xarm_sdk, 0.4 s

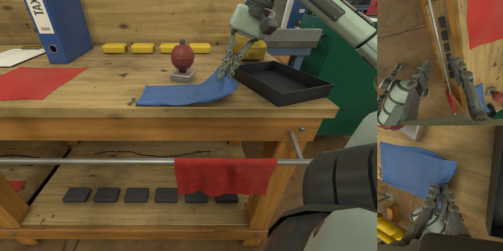R 424 -495 922, 24 24 -94, -66 -67 -34, 4. L 651 103 1047, 25 -24 -94, 66 -67 35, 44. Camera 131 -62 1107, 58 -58 -58, -70 -71 0
right.set_servo_cartesian([423.6, -495.0, 922.5, -160.0, -0.2, -44.9])
right.set_gripper_position(27)
left.set_servo_cartesian([651.1, 102.9, 1047.2, 159.8, -0.2, 44.7])
left.set_gripper_position(323)

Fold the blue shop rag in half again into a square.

right.set_servo_cartesian([412.9, -509.4, 930.9, -155.4, -0.2, -44.4])
right.set_gripper_position(41)
